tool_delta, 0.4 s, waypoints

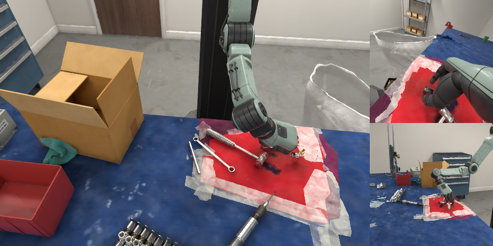R 297 645 521, 4 94 35, 99 0 -12, 23, tips 20 27 149, 20 86 150, 8 53 90, -13 48 80. Camera 681, 0 73 69, 100 0 0

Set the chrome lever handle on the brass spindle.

R496500512500500500501t500501500i500499500m500500500r500500500
